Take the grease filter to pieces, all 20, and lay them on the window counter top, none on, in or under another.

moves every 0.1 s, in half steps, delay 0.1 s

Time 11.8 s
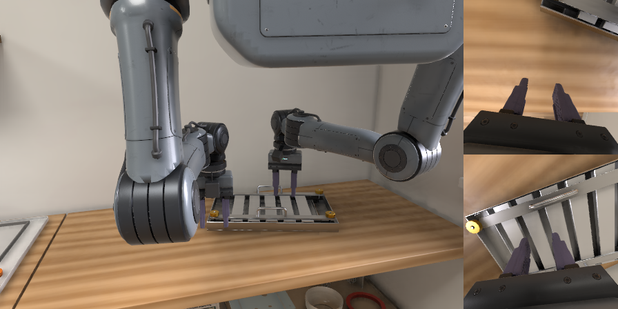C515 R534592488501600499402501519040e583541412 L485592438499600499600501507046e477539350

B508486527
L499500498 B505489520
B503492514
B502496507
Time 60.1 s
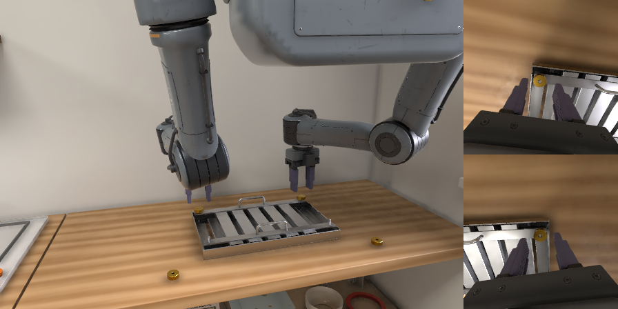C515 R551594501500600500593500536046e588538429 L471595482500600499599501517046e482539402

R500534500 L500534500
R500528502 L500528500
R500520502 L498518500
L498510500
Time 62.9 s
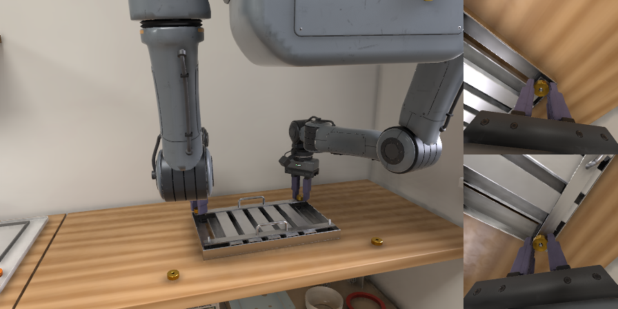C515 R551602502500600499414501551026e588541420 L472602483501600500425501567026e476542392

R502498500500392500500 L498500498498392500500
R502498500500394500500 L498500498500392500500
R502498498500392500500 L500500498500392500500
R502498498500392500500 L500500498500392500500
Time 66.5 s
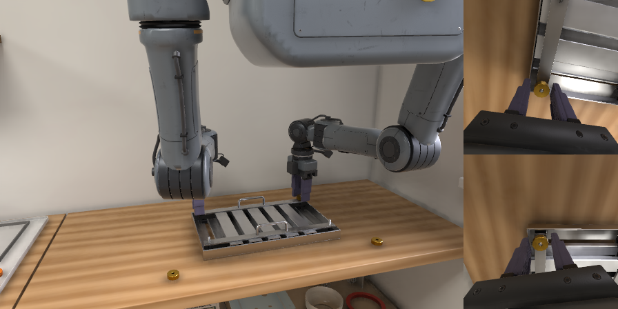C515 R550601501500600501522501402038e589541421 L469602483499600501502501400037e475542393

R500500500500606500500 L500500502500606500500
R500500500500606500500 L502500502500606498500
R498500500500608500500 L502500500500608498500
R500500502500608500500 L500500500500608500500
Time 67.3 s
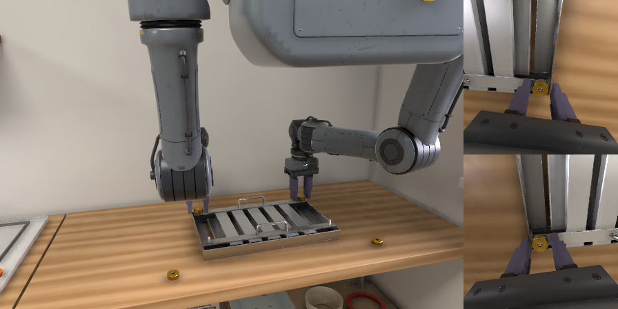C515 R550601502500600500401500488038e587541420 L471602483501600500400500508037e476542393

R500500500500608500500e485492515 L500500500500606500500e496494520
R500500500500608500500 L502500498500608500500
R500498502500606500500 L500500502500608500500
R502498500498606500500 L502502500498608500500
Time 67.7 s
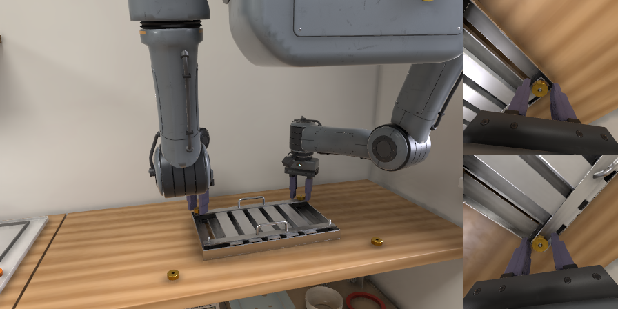C515 R550601502500600500424500565038e583539423 L471602482500600500439500579037e474541397

R502498502498608500500 L500500502498608500500
R500500502498608498500 L500500502500608500500
R500500500500606498500e481492513 L498500500500606500500e488494518
R500500498500606500500e495498503 L500500498498606500500e498496510
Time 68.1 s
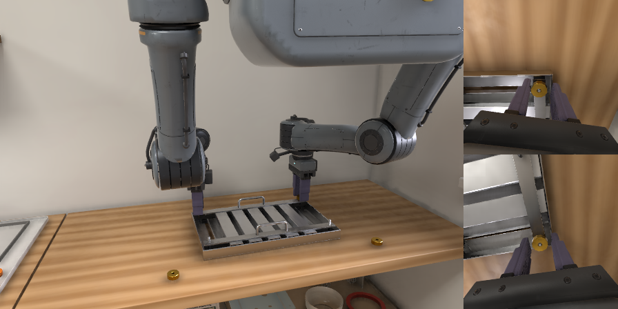C515 R550601502499600499497501600038e578537426 L471602482500600500517500599037e471540402

R502500498500608500500e498498502 L502500498498606500500e504500503
R502500502500608500500e497498504 L502500500500608500500e502500498
R498500502500606500500e500500502 L500500500500606500500e502500498
R500500498500598500500e502500500 L500498500500598500500e503500496
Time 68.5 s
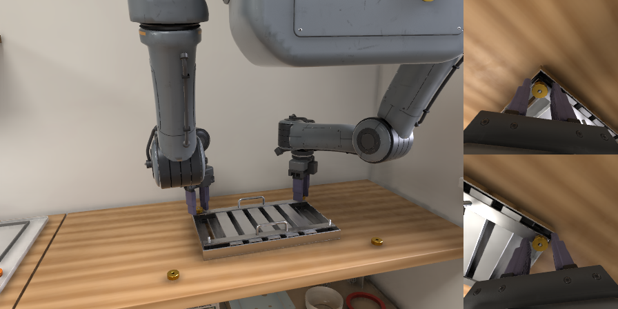C515 R551601502499600500564501577038e578537427 L470602482499600499578501563037e472540403

R502500498500584500500e504500499 L500498500500584500500e500500500
R500500500500550500500e504502499 L500500500500550500500e498500502
hold
R500500500 L500500500500502500500
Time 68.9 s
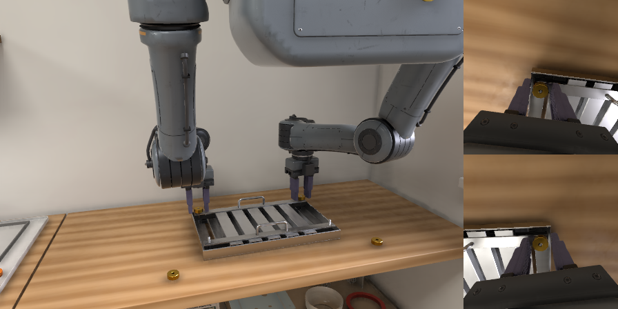C515 R551601502499600500593501536038e578537427 L470602482499600500599501517037e472540403

R502500500500500500478 L500500500500500500478
hold
hold
hold
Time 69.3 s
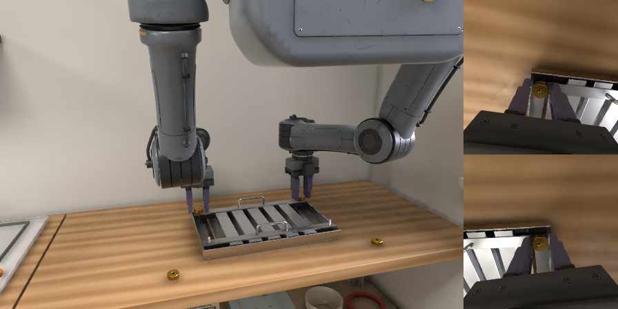C515 R551601501499600500593501536026e578537427 L470602482499600500599501517037e472540403

hold
hold
hold
hold
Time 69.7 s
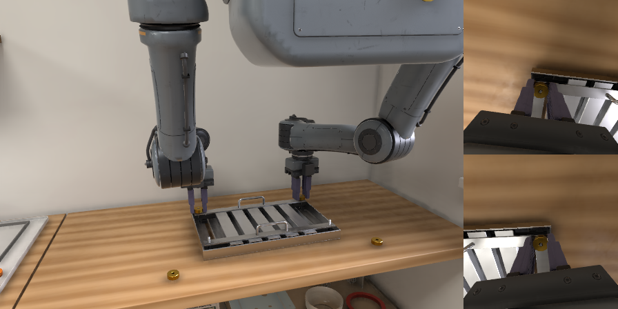C515 R551601501499600500593501536026e578537427 L470602482499600500599501517026e472540403

hold
hold
R500500502500462500500 L500500500500464500500
R500500502500424500500 L500500500500424500500
R500500502500402500500 L502500500500402500500
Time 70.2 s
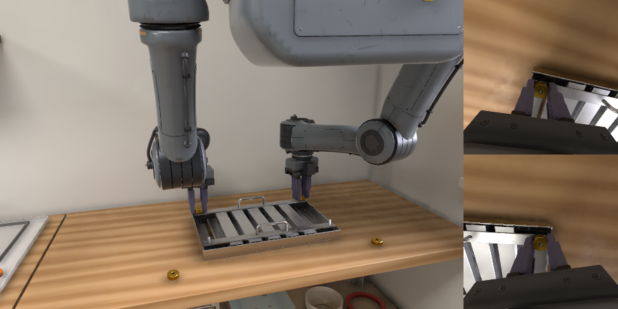C515 R551601502499600500580501560026e580538425 L470602482499600499590501544025e473540401

R500502502500388500500 L502500500500388500500
R500502502500384500500 L502500500500384500500
R500502502500382500500 L502500500500384500500
R500502502500382500500 L504500503500382500500
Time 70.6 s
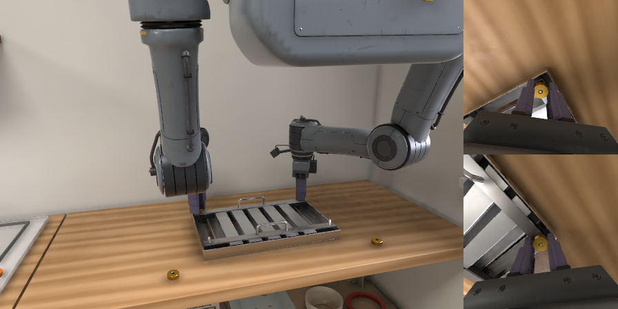C515 R551601502499600499505501600026e585540422 L471602481500600499525501597025e475542396

R500500502500382500500 L504500503500382500500
R500500502500380500500 L503500505500382500500
R500500502500382500500 L503500505502382500500
R500500502500384500500 L503500507502384500500
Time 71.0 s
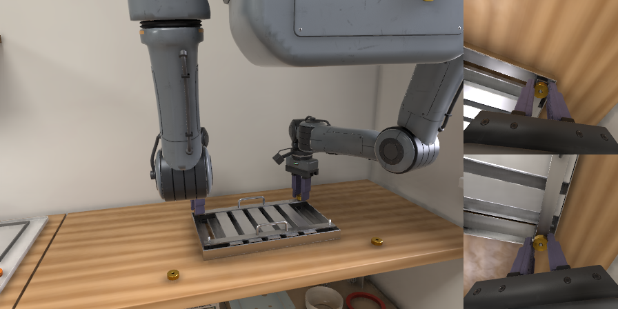C515 R551601502500600499432501574026e587541421 L471602482500600499449501586025e476542393

R500500502500384500500 L501500506502384500500
R500500502500384500500 L500500508502382500500
R500500502500384500500 L500500508502382500500
R500500502500384500500 L498500508502382500500
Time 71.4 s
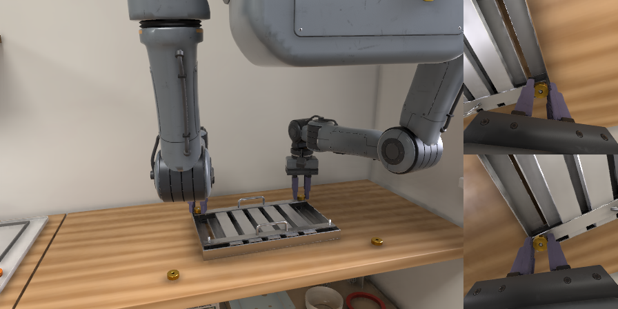C515 R550601502501600500402501482026e589541420 L471602482501600499400501503025e476542392

R500500502500384500500 L498500508502382500500
R500500502500384500500 L498500508502382502500
R500500502500384500500 L496500507502382502500
R500500502500384500500 L497500505502382502500
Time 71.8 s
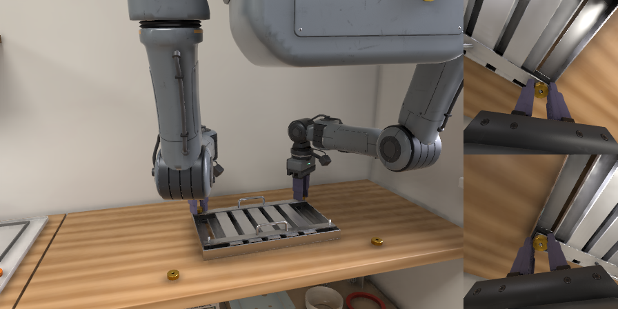C515 R550601502501600501453501412026e589540422 L471602482501600500436500423025e476542394

R500500502500384500500 L497500505502382502500
R502500502500384500500e501488535 L497500505502382502500
R502500502500384500500 L495500503502382502500
R502500502500386500500 L495500503500382502500
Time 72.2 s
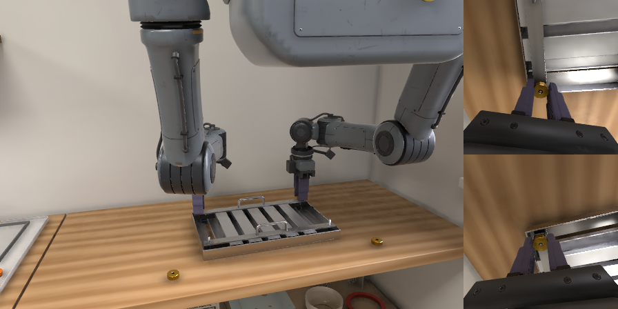C515 R551601501500600501540501408026e589538429 L470602482500600501520500402025e477541399

R502500502500386500500e508490530 L495500503500382502500
R502500502500384498500e506496511 L496500501500382502500e509494518
R504500503502384500500e504500501 L496500501500382502500e503498505
R504500503502384500500e504500503 L498500500500382502500e498500502
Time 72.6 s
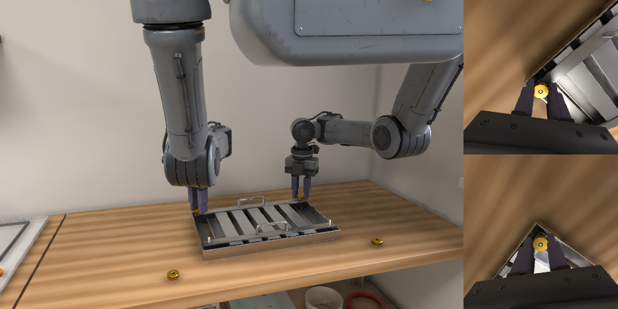C515 R551601501499600500593501463026e590537432 L470602482500600500583500445025e478540403

R504500503502386500500e502502500 L498500500500384502500e494502499
R502500502502398500500e502502498 L498500500500396500500e496500499
R502500502502416500515e504500503 L500500500500414500514e498500502
R502500502500450500511e505498503 L500500500500448500512e498498502
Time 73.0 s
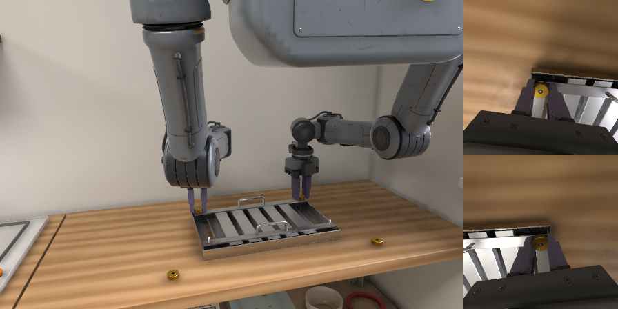C515 R551601501499600500588501548026e590537433 L470602482500600500595500530025e478540403

hold
hold
hold
R500500500500500500500
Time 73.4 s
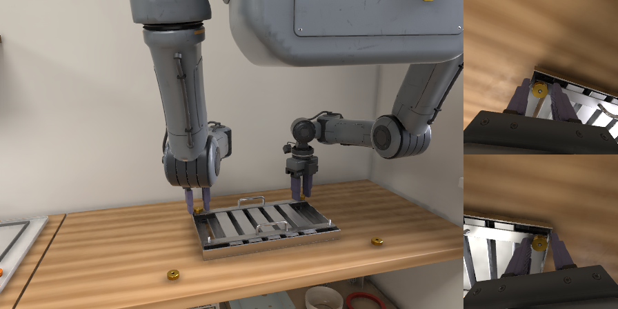C515 R551601502499600500584501555037e590537433 L470602482500600500593500537037e478540403

R500500500500506500500 L500500500500506500500
R500500500500538500500 L500500500500536500500
R498500498500572500500 L500500500500572500500
R498502498500596500500 L500500498500596502500
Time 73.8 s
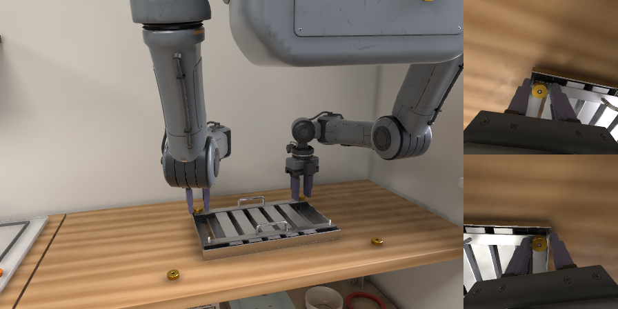C515 R551601502499600500593501537037e590537432 L470602482500600500598501518037e478540402

R500502498500610500500 L500500500500610500500
R500500500500614500500 L502500500500616500500
R500500500500616498500 L500500500500616500500
R500500500500616498500 L500502500500616498500
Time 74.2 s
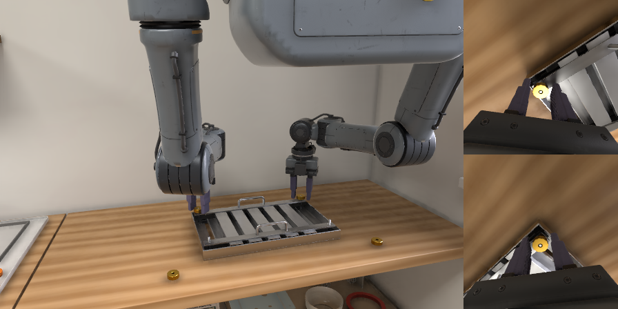C515 R551601502499600500590501455037e588539425 L470602482498600500579501438037e476541397

R500500502502616500500 L500500500500616498500
R500500502502616500500 L502500498500614500500
R500500500500614498500 L500500498500614500500
R500500500500614500500 L500500500500616498500
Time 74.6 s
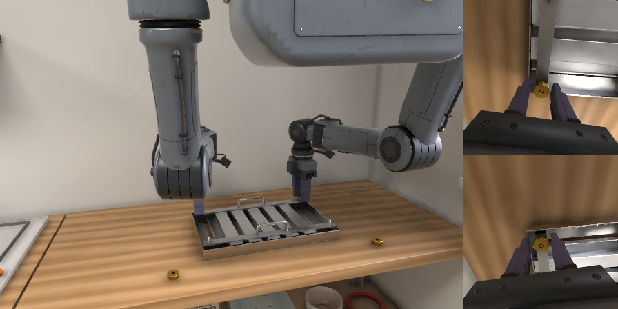C515 R551601502500600501510501401037e589541421 L470602483499600501490500400037e475542393

R500502500500616500500 L500500502500616498500
R498502498500616500500 L500500500500616500500
R498498500500616500500 L498500500500616500500
R500500500500616500500 L498500500500616500500
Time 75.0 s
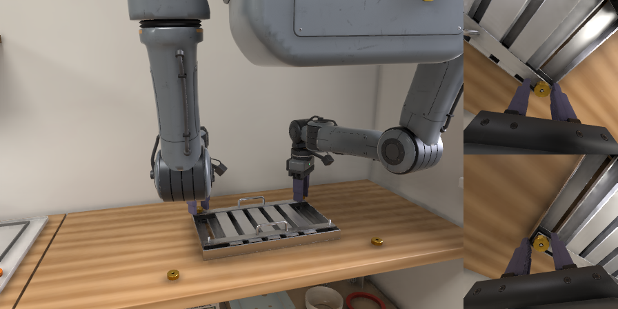C515 R550601502500600500428501430037e588541419 L470602483500600501416501446037e476542392

R500500502500616500500 L500500500500614500500
R500500500500616500500 L500500500500616500500
R500500498498616500500 L500500500500616500500
R502500500498616500500 L500500500498616500500
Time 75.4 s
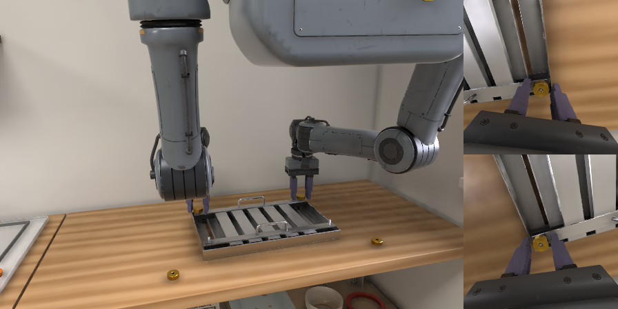C515 R551601502500600499401500513037e586541421 L471602483500600500405500532037e475542394

R502500502500614500500e478492520 L502502502498616500500
R500500502500614498500e473490521 L500500502500616500500e490492531
R496500501500616498500 L498500500500616500500e488492532
R500500502500616500500 L500500502500614500500e486490530
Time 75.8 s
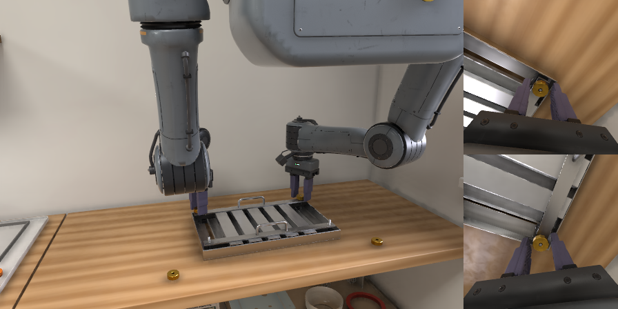C515 R551601502500600499448500585037e581539425 L471602482500600500466500594037e473541399

R500500500500616500500e473488515 L502502500498616500500e489492524
R500500500498616500500e486492509 L500500500498616500500e495494513
R500500500498616500500e499498504 L500500500498616500500e502500502
R502500500500616500500e502500500 L500500498500616500500e502500500
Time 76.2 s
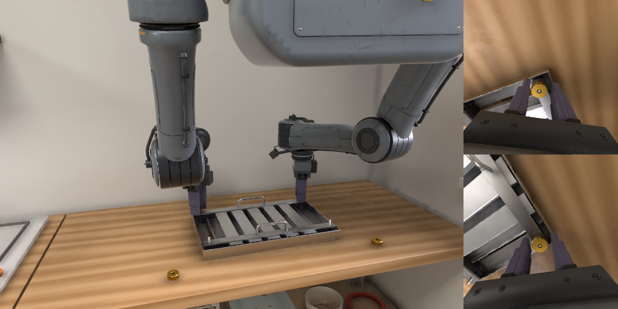C515 R551601502499600499534501594037e578537427 L471602482499600499552501586037e472540403

R502500498500614500500e500500500 L500500498500614500500e500500498
R500500498500602500500e502500498 L498500500500602500500e500500500
R500500500500586500478e504502499 L500500500500586500478e500500500
R500500500500550500500e502502498 L500500500500550500500
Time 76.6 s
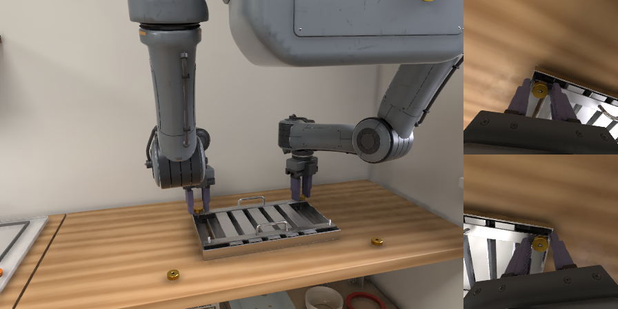C515 R551601502499600500590501543037e578537427 L470602481499600500597501525037e472540403

R500500500500516500500 L500500500500516500500
hold
L500500500500500500500
hold
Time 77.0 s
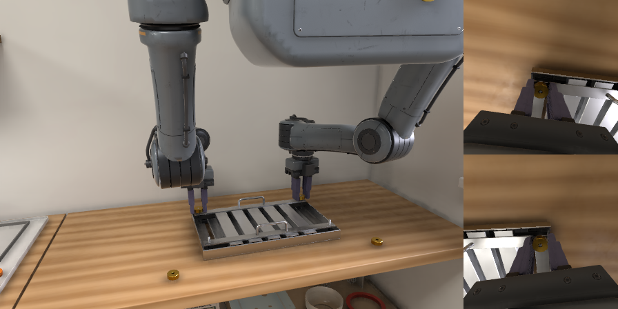C515 R551601502499600500593501537026e578537426 L470602481499600500598501517026e471540403

hold
hold
R502500500500464498500 L500500500500464500500
R502500500500426498500 L500500500500424500500
R502500502500402500500 L500500500500402500500
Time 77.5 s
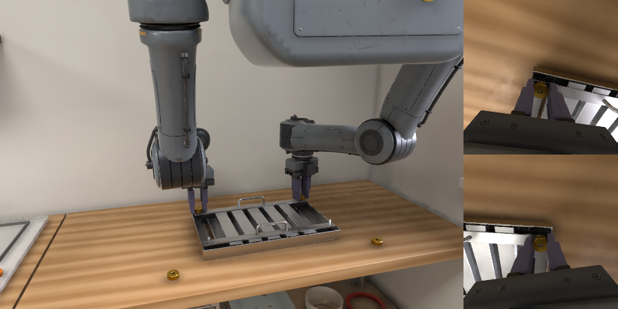C515 R551601502499600500580501560025e580538425 L470602481499600499590501544026e473540401

R502500502500388500500 L502500502500390500500
R502500502502382500500 L502500502500384500500
R502500502502382500500 L504500503500382500500
R502500502502382500500 L504500503502382500500
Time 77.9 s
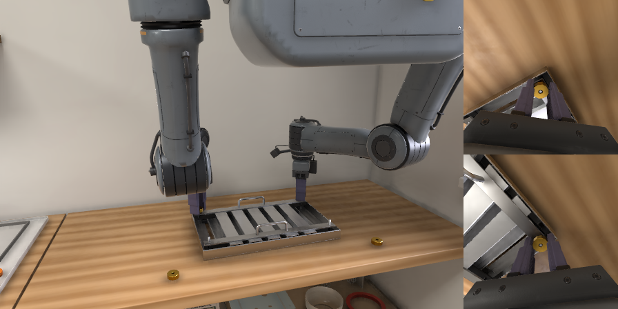C515 R551601502499600499505501600025e585540422 L471602481500600499525501597026e475542396

R502500502502382498500 L504500503502382500500
R502500502502382498500 L504498503502382500500
R502500502502382500500 L504498503502382498500
R502500502502382500500 L503498505502382498500
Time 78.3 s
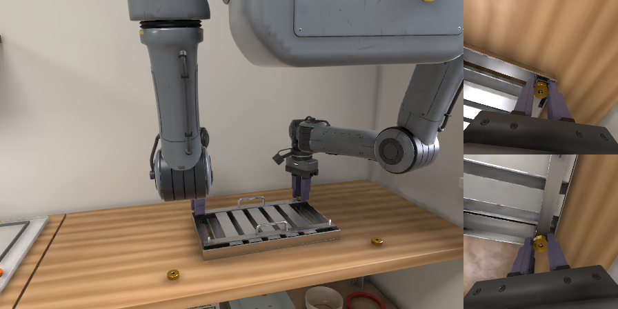C515 R551601502500600499425501566025e588541420 L471602482500600499439501580026e476542392

R502500500502382500500 L501498504502382500500
R502500500500382500500 L501498504502382500500
R502500500500382500500 L501498506502384500500
R502500500500382500500 L501498506502384500500
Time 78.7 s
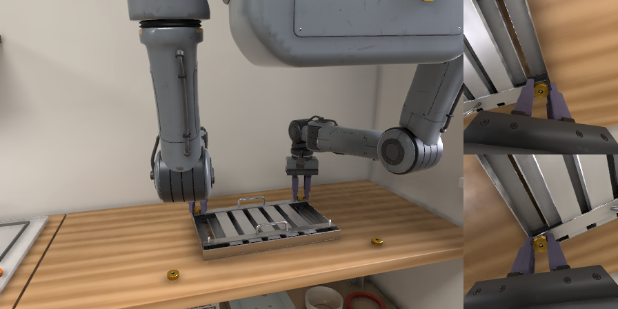C515 R550601502501600500401501483025e589541420 L471602482501600500400501503026e476543392

R502500500500382500500 L501498506502382500500
R502500500500382500500 L499500506502380500500
R502500500500382500500 L499498506502382500500
R502500500500382500500 L499498506502384502500
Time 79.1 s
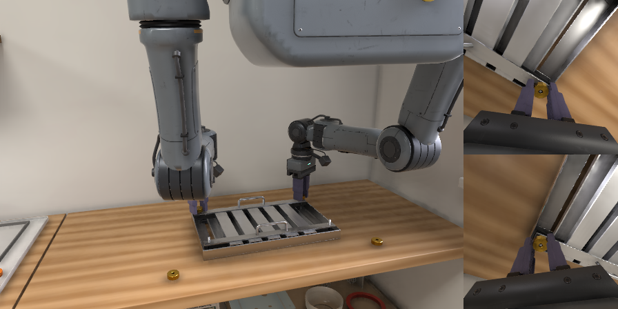C515 R550601502501600500452501412025e589541422 L470602483501600500436501423026e476542394

R502500500500382500500e502492529 L497498505500382502500
R502500500500382500500 L497500505500382500500
R502500500500382500500 L497500504500382500500e509490534
R502498500500382500500 L497500504500382502500
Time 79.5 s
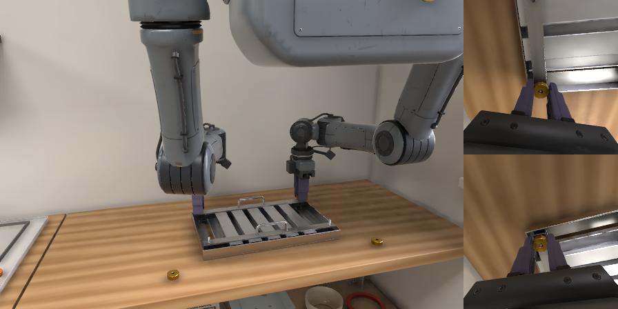C515 R551601501500600501538501408025e589538429 L470602482500600500519500402026e477541399

R502498500500382500500e509490528 L497500504500382502500
R502498500502382500500e506496511 L497500504500382500500e506496513
R502498500502382500500e500500500 L498500502502382500500e498502498
R502498500502382500500e500500500 L498500502500382502500e498500500
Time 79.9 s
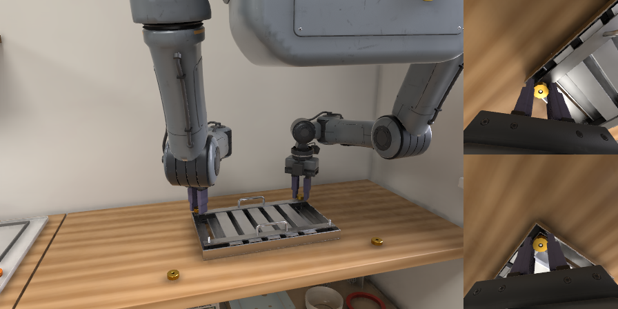C515 R551601501499600500596501472025e590537433 L470602482499600500589501454026e478540403

R502498502502384500500e500500498 L498500502500384500500e500498502
R502498502500394500500e499502496 L500498502500396500500e502498502
R502498500500414500515e499502496 L500498502500414502514e498500502
R502498500502450500512e500502498 L500498502500450500511e498500500
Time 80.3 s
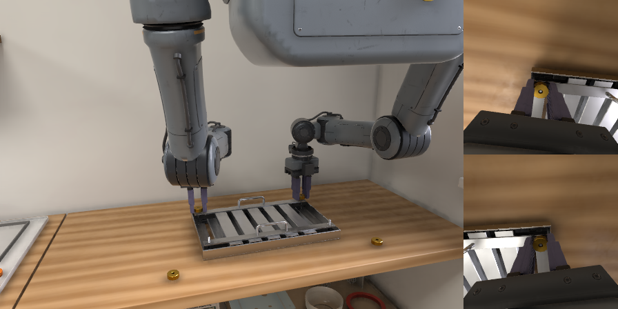C515 R551601501499600500587501548025e590537432 L470602481499600500595501531026e479539403

Re498502498 L500498502500484500500
R502498500500498500500
hold
R498500500
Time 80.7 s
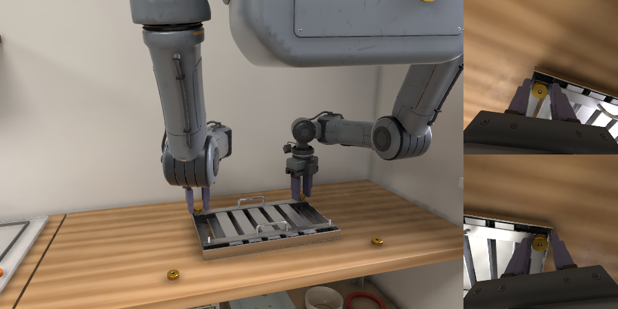C515 R551601502499600500584501555037e590537432 L470601482499600500593501538037e478540403

R498500500500506500500 L500502500500506500500
R500500502500536500500 L502500500500536500500
R500502502500572500500 L502500498500572500500
R500502498500596500500 L498500498500598500500
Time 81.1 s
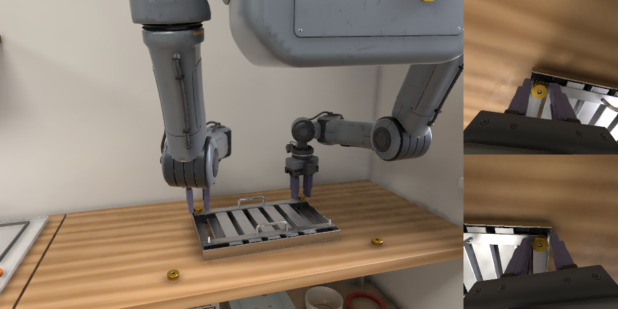C515 R551601502499600500593501537037e589538431 L470601482499600500598501519037e478540402

R500500498500610500500 L500500500500610500500
R500500500500616500500 L500500500500614500500
R500500500500616500500 L500500500500616500500
R500500500500614498500 L500500498500616498500
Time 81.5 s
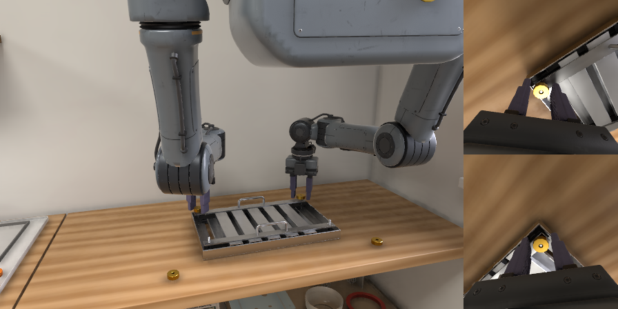C515 R551601502499600501584501445037e588540424 L470601482499600500571501430037e475542396

R500500500500614498500 L500500498500614498500
R500498500500616500500 L500500500500614500500
R500498498500616500500 L500500500500616500500
R500500502500614500500 L500500500500616498500
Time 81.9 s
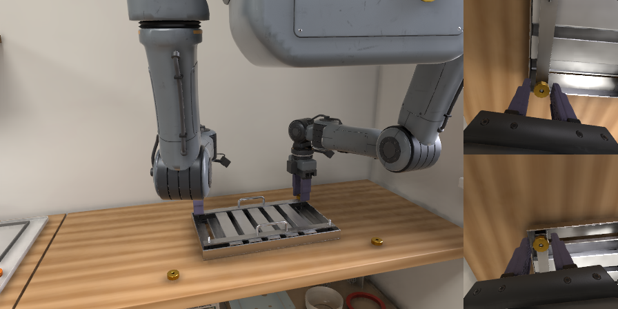C515 R551600502500600500509500400037e588541420 L470601483499600501490500400037e475542393

R500502500500614500500 L500500500500616498500
R500500500500616498500 L500500500500616500500
R500500500500616498500 L500500500500616500500
R500500502500616500500 L500500500500616500500
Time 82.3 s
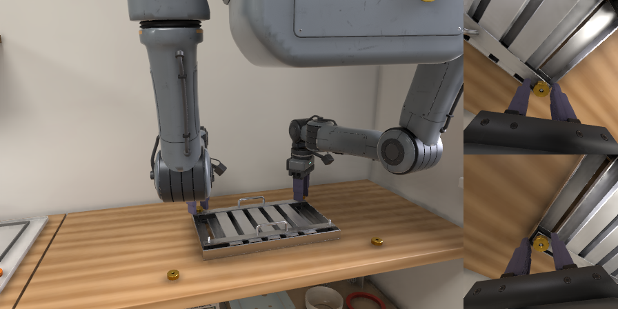C515 R551601502501600500428501430037e588541420 L470602483500600501416501446037e476543392

R500500500500616500500 L500500500500614500500
R500500500500616500500 L500500500500614500500
R500500500500616500500e485492515 L500500502500616500500
R500500500500614500500e480492518 L500500500498616500500
